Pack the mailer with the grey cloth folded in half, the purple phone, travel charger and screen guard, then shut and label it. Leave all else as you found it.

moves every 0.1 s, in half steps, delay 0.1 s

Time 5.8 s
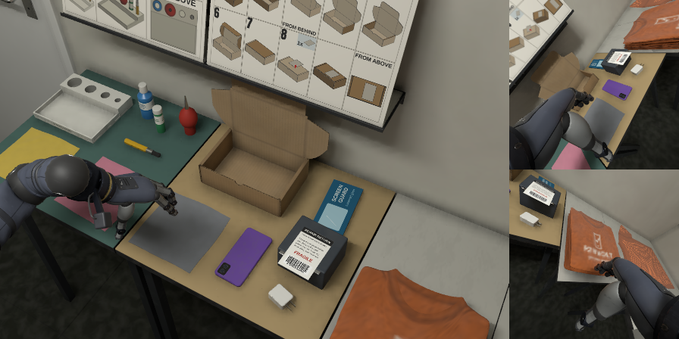C549 R514754323500600500586500551096t515488623i521606624m504606625r487607622l472604602e479764258 L444733417500600500414500449096t515512623i521394624m504394625r487393622l472396602e376737445

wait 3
Re496496495 Le496498500
hold
R498502499e493494492 Le490492501
Re490492490 Le489492503
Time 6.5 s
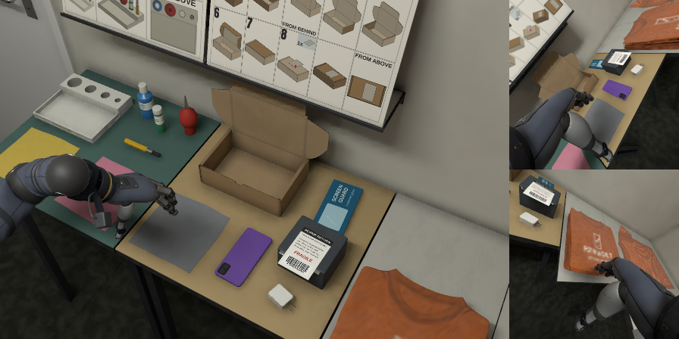C549 R514754323500600500586500551096t515488623i521606624m504606625r487607622l472604602e478763257 L444733417500600500414500449096t515512623i521394624m504394625r487393622l472396602e376736445

R500500500e490488490 L500502500e487490502
Re488488489 Le487490502
Re486486488 Le486488501
Re485484487 Le484484500
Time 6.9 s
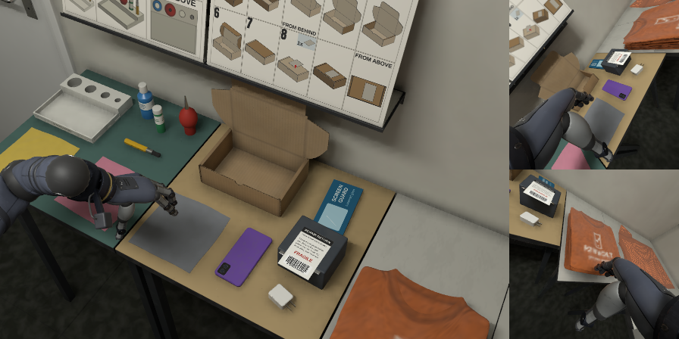C549 R514754323500600500586500551096t515488623i521606624m504606625r487607622l472604602e476761255 L444734417500600500414500449096t515512623i521394624m504394625r487393622l472396602e373734445

Re485484487 Le483484502
Re485482487 Le484484500
Re483480486 Le484482500
Re483478486 Le482480499
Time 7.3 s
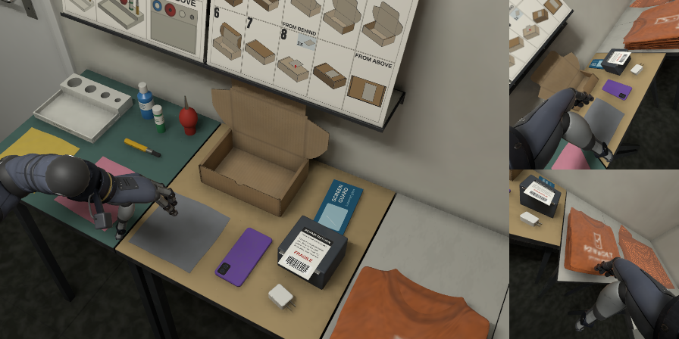C549 R514754323500600500586500551096t515488623i521606624m504606625r487607622l472604602e473757252 L444734417500600500414500449096t515512623i521394624m504394625r487393622l472396602e370730445

Re482478487 Le482480499
Re482478487 Le482480499
Re482476487 Le482480499
Re482476487 Le482478499
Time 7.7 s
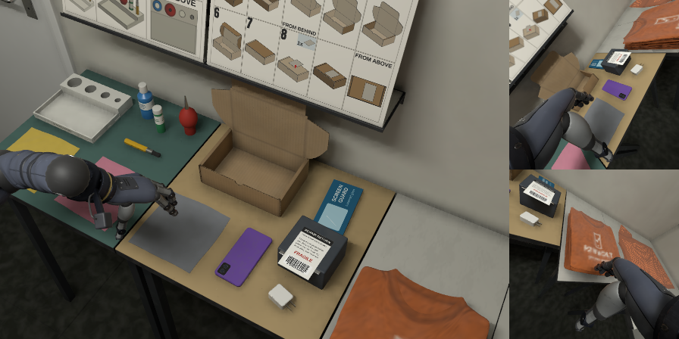C549 R514754323500600500586500551096t515488623i521606624m504606625r487607622l472604602e469752249 L444734417500600500414500449096t515512623i521394624m504394625r487393622l472396602e366726445

Re484476488 Le482478499
Re483476490 Le483478497
Re483474490 Le483476497
Re483474490 Le483476497
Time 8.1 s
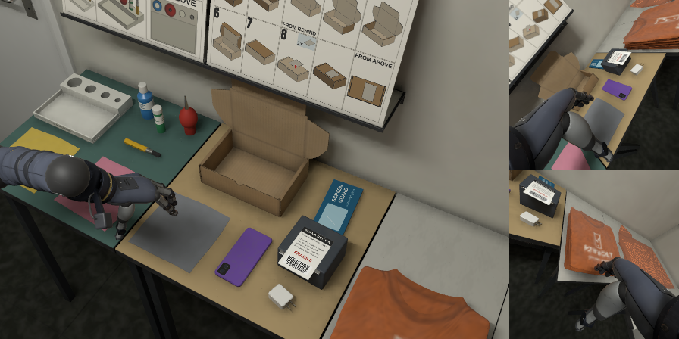C549 R514754323500600500586500551096t515488623i521606624m504606625r487607622l472604602e465747247 L444734417500600500414500449096t515512623i521394624m504394625r487393622l472396602e362721445

Re484474491 Le483476497
Re484474491 Le486476496
Re485474494 Le486476496
Re487478495 L500498500e489480496
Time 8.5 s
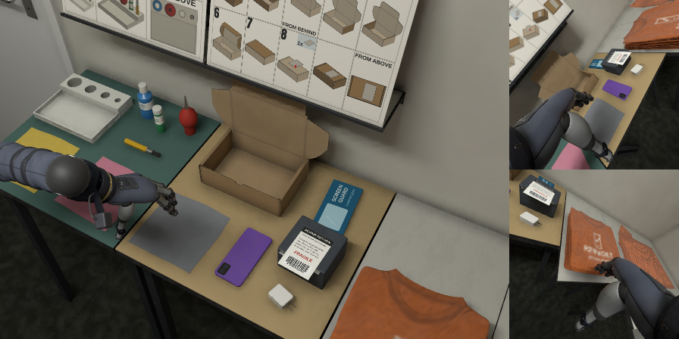C549 R514754323500600500586500551096t515488623i521606624m504606625r487607622l472604602e461741245 L444734417500600500414500449096t515512623i521394624m504394625r487393622l472396602e359715444

R500498500e490482497 Le490486497
Re493486496 Le492488498
hold
Re497492498 Le496492500
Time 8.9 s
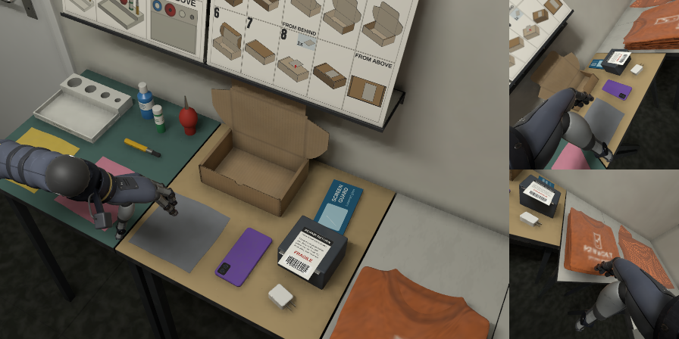C549 R514754323500600500586500551096t515488623i521606624m504606625r487607622l472604602e459736244 L444734417500600500414500449096t515512623i521394624m504394625r487393622l472396602e356712443

hold
hold
L498498499
hold
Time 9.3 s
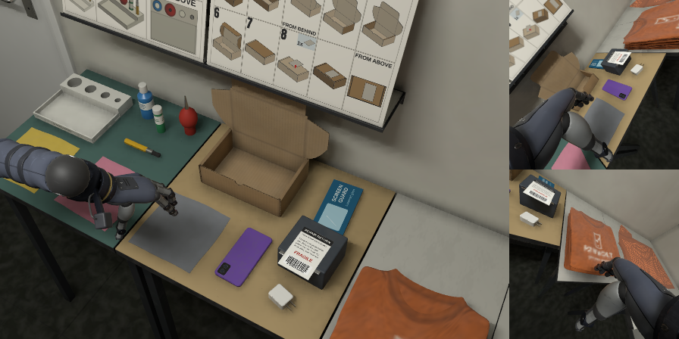C549 R514754323500600500586500551096t515488623i521606624m504606625r487607622l472604602e458735244 L444734417500600500414500449096t515512623i521394624m504394625r487393622l472396602e356711443

L500498500
hold
B501500500
B508500500
B520500500
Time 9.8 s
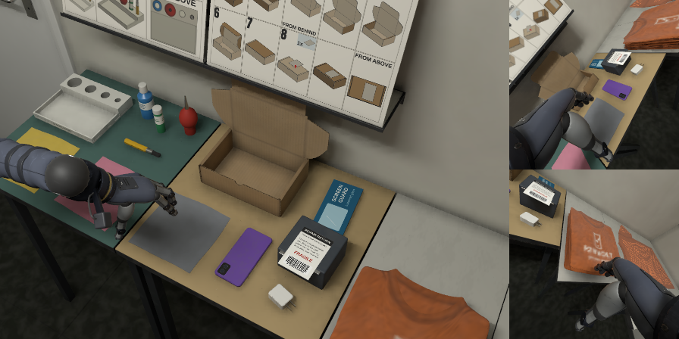C549 R514754323500600500586500551096t515488623i521606624m504606625r487607622l472604602e459735244 L444733417500600500414500449096t515512623i521394624m504394625r487393622l472396602e356711443

B534500500
B546500500
B554500500
B558500500
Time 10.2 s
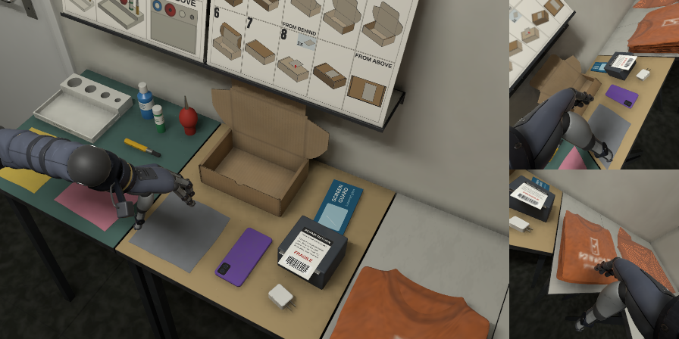C549 R525753330500600500586500551096t515488623i521606624m504606625r487607622l472604602e471735251 L455733424500600500414500449096t515512623i521394624m504394625r487393622l472396602e368711451

B558500500
B554500500
B546500500
B535500500
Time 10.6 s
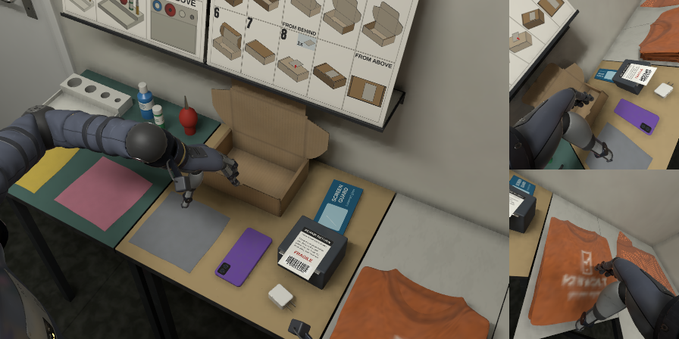C549 R548754343500600500586500551096t515488623i521606624m504606625r487607622l472604602e492735264 L478734437500600500414500449096t515512623i521394624m504394625r487393622l472396602e390711463

B522500500
B509500502
B504500509
B507500522
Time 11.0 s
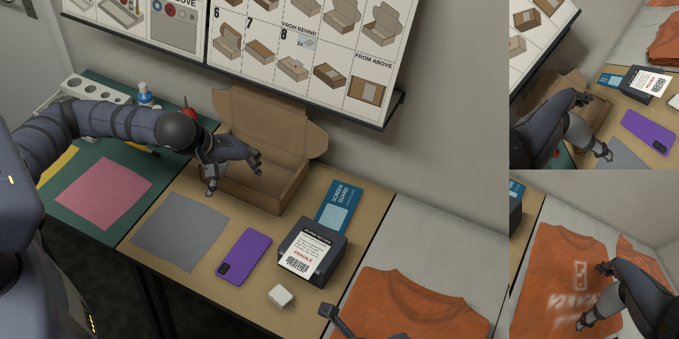C549 R557754349500600500586501552096t515488623i521606624m504606625r487607622l472604602e502735269 L487734443499600500414499449096t515512623i521394624m504394625r487393622l472396602e399711469

R501500503 B512500537
R505504507 B517501550
R502502508 L500504507 B521501560
B523501566
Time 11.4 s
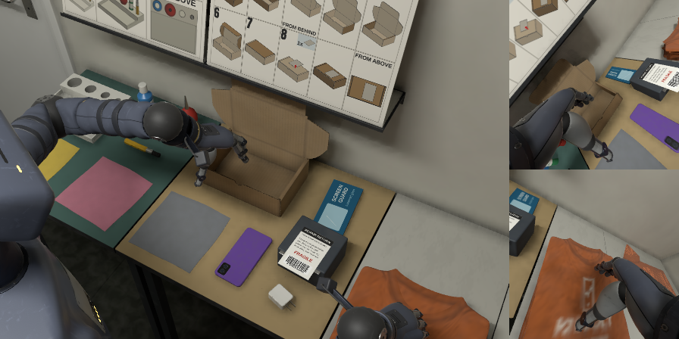C549 R559754367500600500580500560096t515488623i521606624m504606625r487607622l472604602e512736283 L479733453500600500420500440096t515512623i521394624m504394625r487393622l472396602e389711470

B524502570
B524502571
B523502567
B521501560
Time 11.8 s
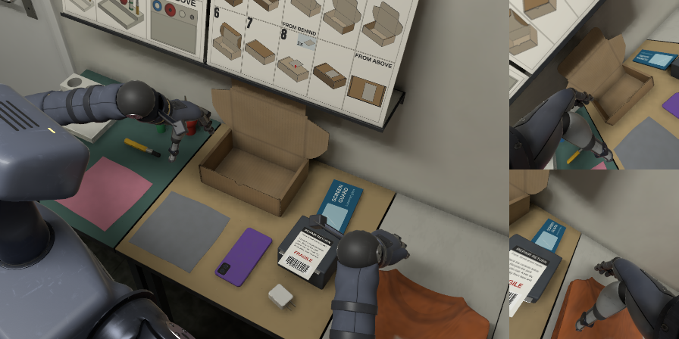C549 R557754406500600500565500576096t515488623i521606624m504606625r487607622l472604602e530736314 L460733473500600500435500424096t515512623i521394624m504394625r487393622l472396602e368710470

B518501551
B514501540
B510501527
R500500496 L502498497 B505500512
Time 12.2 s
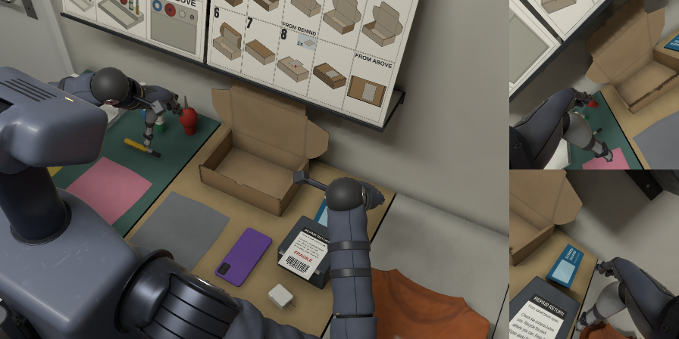C549 R550754435500600500552500585096t515488623i521606624m504606625r487607622l472604602e538735339 L444734485500600500448500415096t515512623i521394624m504394625r487393622l472396602e354711467

R503500495 L504498498
hold
hold
hold
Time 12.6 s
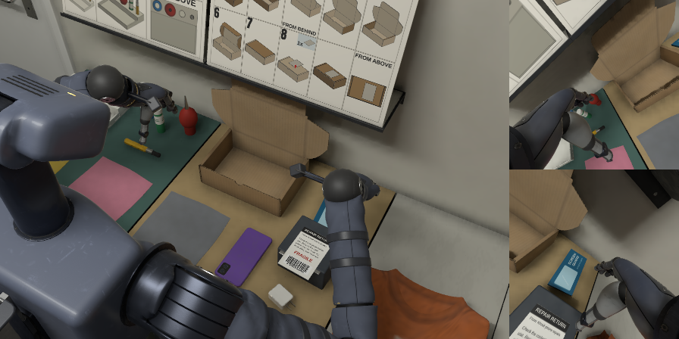C549 R549754438500600500550500586096t515488623i521606624m504606625r487607622l472604602e539735342 L442733487500600500450500414096t515512623i521394624m504394625r487393622l472396602e353711467

hold
hold
Li499500500m500513500r500505501
Li497500500m500539491r500528499l501515506
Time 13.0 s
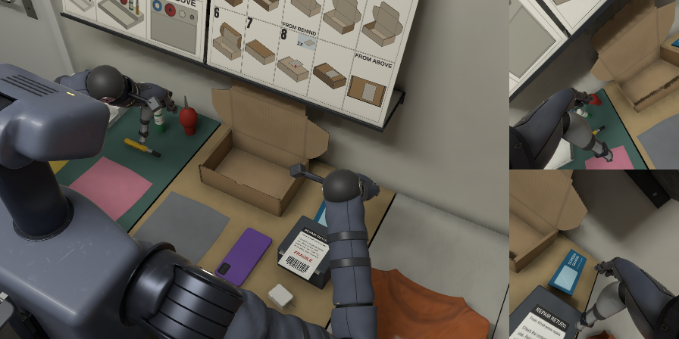C549 R549754438500600500550500586096t515488623i521606624m504606625r487607622l472604602e539735342 L442733487500600500450500414096t515512623i521394624m504394625r487393622l472396602e353711467

Li495500500m501556468r501560477l505546502
Li495500500m502544454r502557452l507562477
Lm502520462r505530449l506545454
Ll504516459
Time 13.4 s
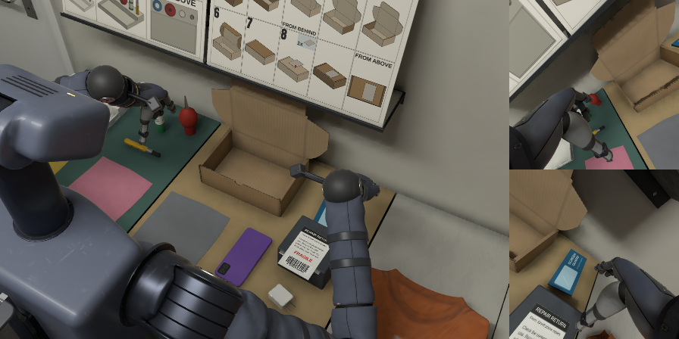C549 R549754438500600500550500586096t515488623i521606624m504606625r487607622l472604602e539735342 L442733487500600500450500414074t515512623i516395624m505452594r489454597l475445602e353711467

Lm500501494r500500490l501500482
Ll500498495
Lr500500499l500499497
Ll500500498
hold
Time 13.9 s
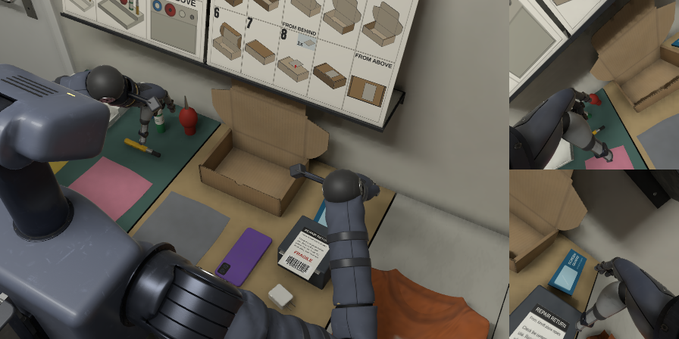C549 R549754438500600500550500587096t515488623i521606624m504606625r487607622l472604602e539735342 L442733487500600500450500414072t515512623i515395624m506457575r490460567l478461560e353711467

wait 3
Ri498500500m500487500r500495501
Ri496500500m500461491r500472499l501485506
Ri495500500m501444468r501440477l505454502
Rm502456454r502443452l507438477
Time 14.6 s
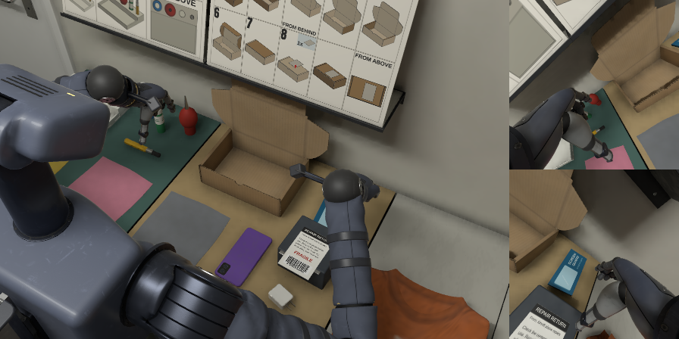C549 R549754438500600500550500586088t515488623i518605624m504576620r486585622l473594607e539735342 L442733487500600500450500414072t515512623i515395624m506457575r490460566l478461560e353711467

Ri498500500m502480462r506470449l506455454
Rr502493473l504484459
Rm500499494r500500493
Rr500500496l501500495
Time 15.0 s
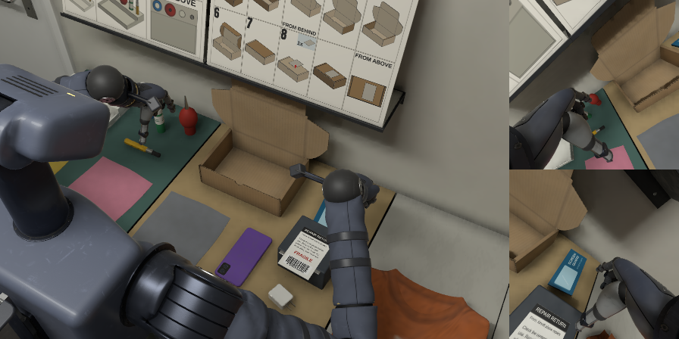C549 R549754438500600500550500586072t515488623i515605624m506544576r491539570l478538563e539735342 L442733487500600500450500414072t515512623i515395624m506457575r490460566l478461560e353711467

Rm500500499l501501498
hold
hold
R482494494501500503500t500502500i500499500 L496506491499500497500t500498501i500501501
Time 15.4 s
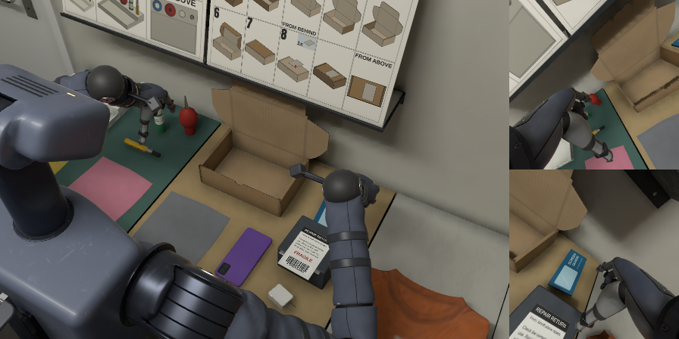C549 R549754438500600500550500586072t515488623i515606624m506544574r491540566l479539560e539735342 L442733487500600500450500414072t515512623i515395624m506457575r490460566l478461560e353711467

R462488490502500504500t500506502i500494502l500500499 L489516482496500495500t500496501i500504501
R440484488505500507500t500502501i500498501l500499500 L484524472495500493500t500499500i500506502
R423482486506500510500t500508502i500491502l500500499 L482530467494500490500t500491503i500513503m500500498r500500499l501500499
R416484486506500510500t500518503i500482503m500500497r499501498l500500498 L483534465494500490500t500495501i500501500m501500500r500500499l501500500
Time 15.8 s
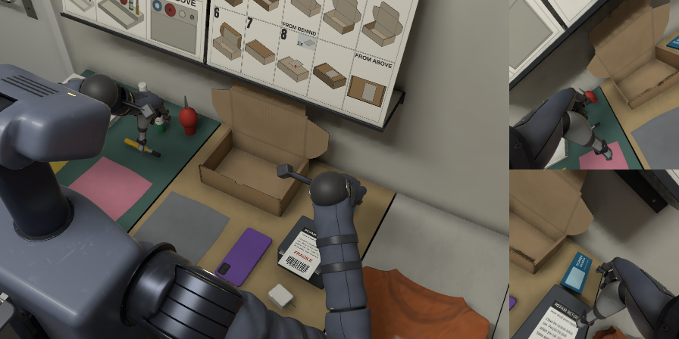C549 R539751436496600503550500586066t515491624i515602625m506544574r491540566l479539560e538737341 L440737482504600497450500414066t515510624i515402626m506457575r490460566l478461560e348712465

R418488490506500510500t500504500i500498500m500499500r499500500l500501500 L485534466494500490500t500492502i500503501m500500499l500500499
R420494491505500512500i500507498m500500501r500500501l500500501 L488534465494500490500t500480503i501515502m500500498r500500498l500500498
R420496491505500512500t500497498i500507497 L489534466493500489500t500497499i500501499m500500501r500500501l500499500
R422500494506500510500i500500498 L492532470493500489500t500499498i500500498r500500501l500500501
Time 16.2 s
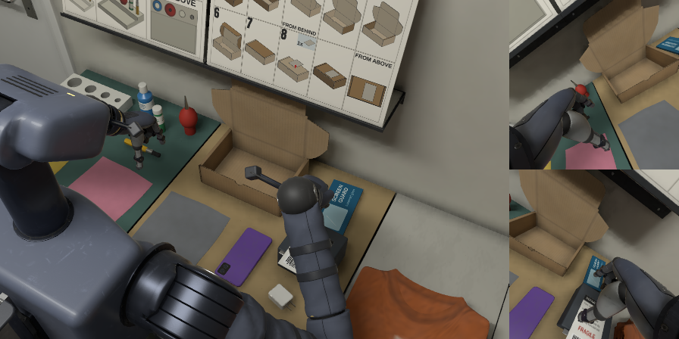C549 R520749434488599507550500586054t515498625i515592627m506543574r490540566l479539559e532742342 L437745474512599493450500414043t515493627i515414628m506457573r490460565l479461558e340713459

R422502499506500510500t500503500i500497498 L494532471494500490500t500505499i500497499m500499500r500499500l501500500
R418506501506498510500t500504500i500499499 L499534469494500490500t500505499i500496499m500499500r500500501l501500500
R414512506504498509500t500508500i500497500 L502534469495500493500t500495499i500505499m500500501
R413522507504500509500t500504500i500495500 L505532468495500493500i500507499m500501501r500500501l500500501
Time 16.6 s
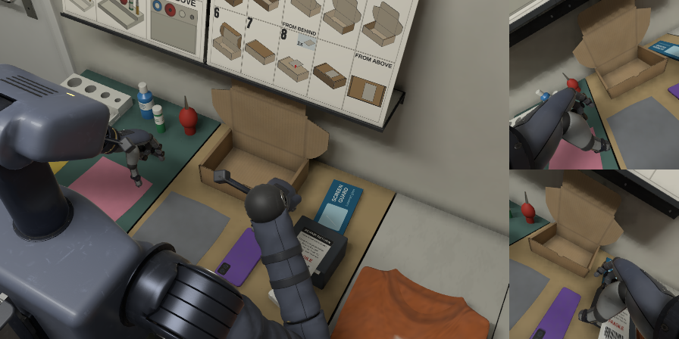C549 R502749434480597512550500587049t515503625i516590625m506544574r490540566l479539559e525747344 L437753467520597488450500414051t515499625i515409626m506456574r490460566l479461559e334714454

R412530509504500509500t500506500 L506532466495500493500t500492499i500509499
R413534510505500507500t500503500i500496500 L507534467496500491500t500497500
R419536509507500508500t500507500i500495500 L511532469494500490500t500496500i500505500
R431538508506500510500t500503500 L510532475493500492500t500496500i500504500
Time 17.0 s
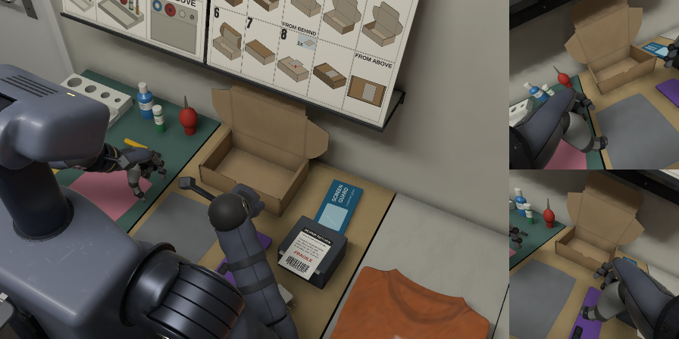C549 R482756436474595515550500587040t515509625i516584626m506544574r490540566l479539560e513754346 L438760460526595485450500414038t515490624i515419625m506457575r490460567l479461560e332718450

R444538509504500509500t500503500i500495500 L509532480495500493500
R459536511t500503500i500496500 L508532486t500496500i500502500
R471534511502500501500e485504494 L505530491499500497500i500504500r500500499
R476534509502500501500t500503500e490504494 L504530493t501488499i501513499m500500497r500500497l500500498
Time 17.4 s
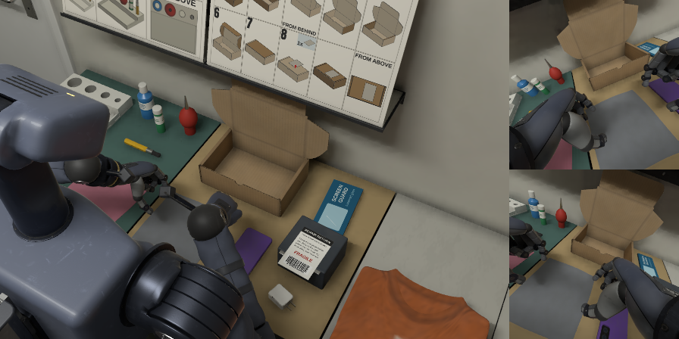C549 R471764438470594517550500586032t515514625i516578626m506544574r490540566l479539560e504757344 L440767456531593482450500414031t515486624i515423625m506457575r490460567l479461560e332722446

R477536508t500507499i500492499m500500499r500500499l500500499 L505530491t500497500i500503500m500500499r500500499l500500499e506512494
R482536508t501513498i501485498m500500497r500500497l500500497 L506528494t499502500i499495500m500500501r500500501
R486536504t500499500i500502500m500499500r499500500l501500500 L504526498l500500501
R492530502m500500501r500500501l500500501 L502524497
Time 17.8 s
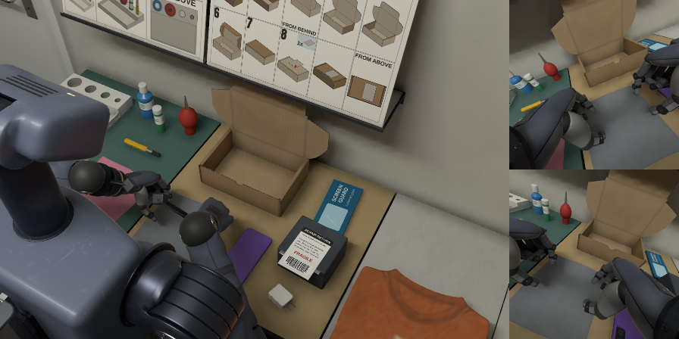C549 R466772440469594518550500586017t516523624i516568624m506544572r490540564l478539558e501758342 L442773455531593482449500414026t515482624i515425625m506457574r490460566l479461559e333725444

R496522502t499494501i499509501l500500502 L502516497
L501508498
hold
hold
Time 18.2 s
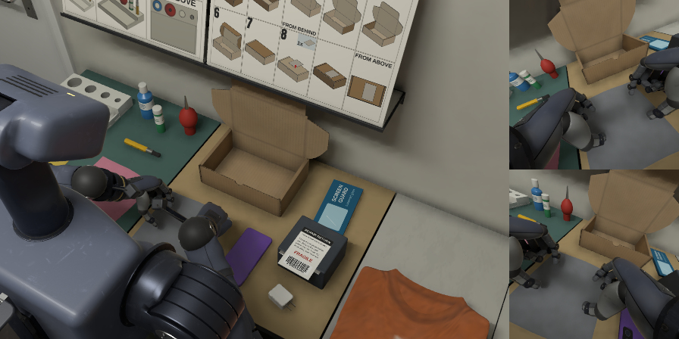C549 R465776440469593518550500587029t515517625i515578626m506544574r490540566l479539560e500758341 L442776454531593482449500414029t515484624i515423625m506457575r490460566l478461560e333727443

hold
R498504499 L497502501
R498506499 L495504501
R497508498 L495508501
R497510498 L495510501
R498510499 L496510500
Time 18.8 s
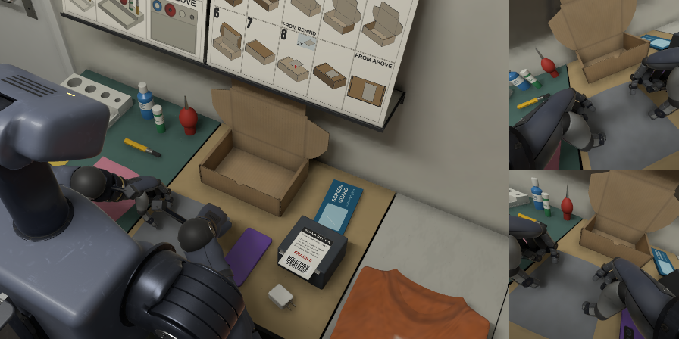C549 R465777440469593518550500586029t515517625i515578626m506544574r490540566l479539560e500758340 L441777454531593482450500414029t515484624i515423625m506457575r490460566l478461560e332726443

R498508499 L497508501
R498508499 L497508501
R498508499 L497508501
R500506500 L500508500
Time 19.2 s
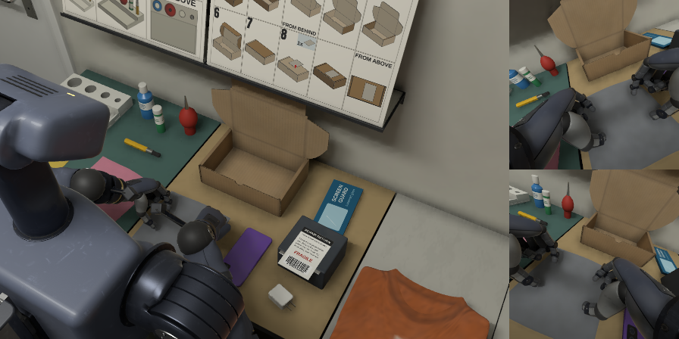C549 R464780440469593518550500587029t515517625i515578626m506544574r490540566l479539560e499759339 L440779455531593482450500414029t515484624i515423625m506457575r490460566l478461560e332726442

R500506500 L500508500
R500506500 L500506500
R500508500 L500506500
R500506500 L500506500
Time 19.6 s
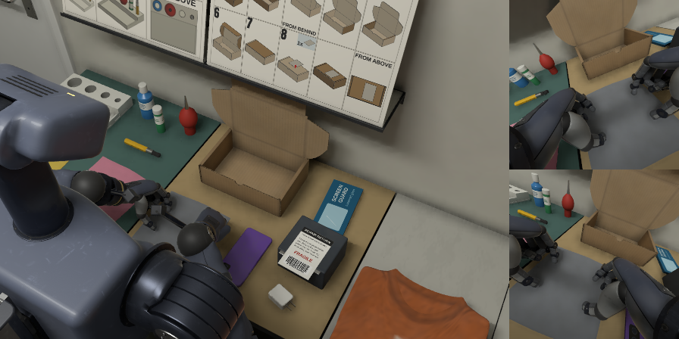C549 R464781440469593518550500587029t515517625i515578626m506544574r490540566l479539560e499759339 L440781455531593482450500414029t515484624i515423625m506457575r490460566l478461560e332727441

R500506500 L500506500
R500506500 L500506500
R500500500 L500500500
hold
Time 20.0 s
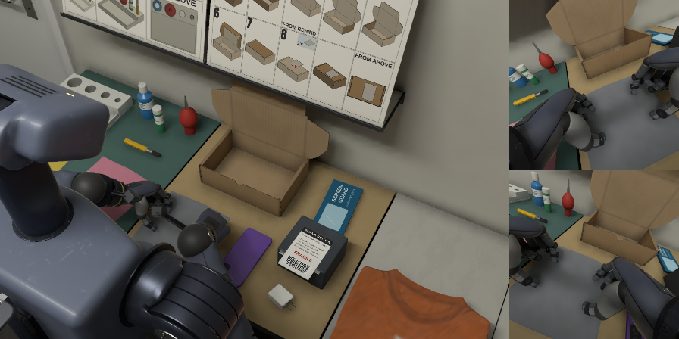C549 R464782440469593518550500587029t515517625i515578626m506544574r490540566l479539560e499759339 L440782455531593482449500414029t515484624i515423625m506457575r490460566l478461560e332727441

Rt500499500
Lt500499500
hold
hold
hold
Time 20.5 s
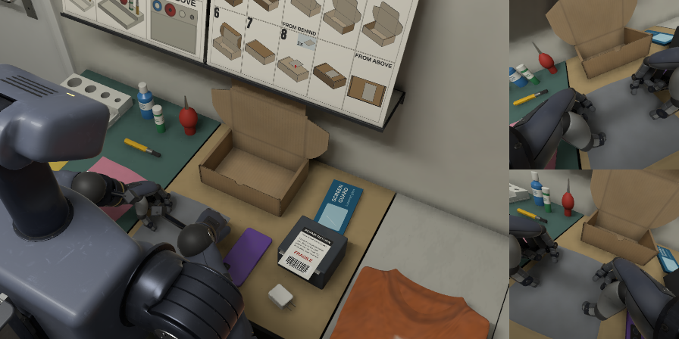C549 R464782440469593518550500587029t515516625i515578626m506544574r490540566l479539560e499759339 L440782455531593482450500414029t515484624i515423625m506457575r490460566l478461560e332727441

R500502500 L501502498
R500504500 L501504498
R498506499 Lt501499500
L501506498
hold
R499506502t500500499i500499500 Lt501497500i500503500
Rt501508499i501491499m500500499r500500499l500500499 L502504501t501495500i501505500m500500499r500500499
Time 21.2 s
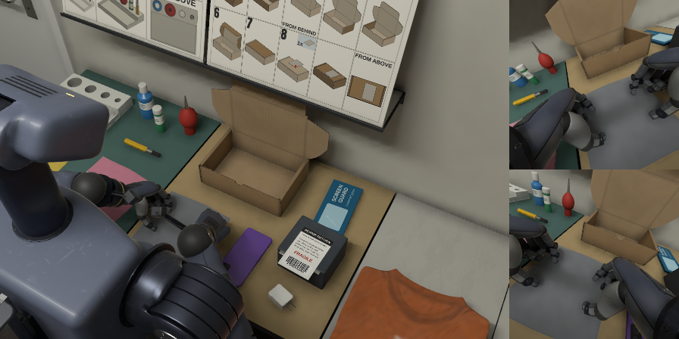C549 R464782440469593518550500587029t515517624i515578626m506544574r490540566l479539560e499759339 L440782454531593482449500414028t514483624i515423625m506457575r490460566l478461560e332727441

Rt501517497i501483497m500500497r500500497l501500497 Lt501487499i501512499m500500497r500500497l501500498
Rt501522496i502478495 Lt502479496i502519496m500500497l501500497
Rt501519496i502483496m500500497r500500497l501501497 Lt501478495i502519495m500500497r500500497
Rt500508499i501494499m500500497r500500497 L500504500t500487497i501511497m500500497r500500497l501500497
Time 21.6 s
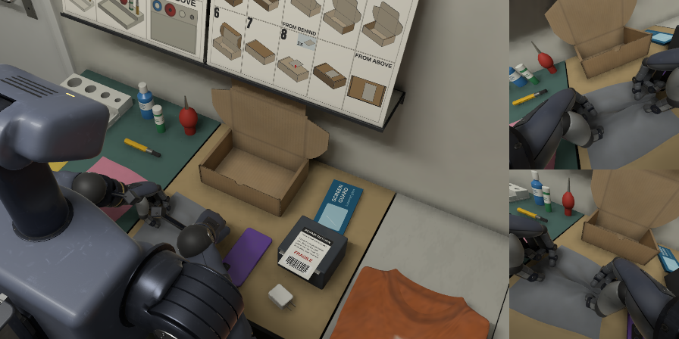C549 R464783440469593518550500587001t516535621i517558622m506544571r490540563l479539557e499759338 L440782454531593482449500414004t516467622i517439623m506457572r490460564l479461557e332727441

R500502500t499497502i499505502m500500497r500500497l500500498 Lt499501501i499498502m500500497r500500497
R498504499t498492503i498508503m500500497r500500497l500500498 L501502498t499509504i498491504m500500497r500500497l500500498
R497506501m500500497r500501498 L503504499t499507503i499493503m500500497r500499498l500499498
Rt499495502i499502501m500500499l500501499 L501508498t499504502i499497501m500499498l500499499
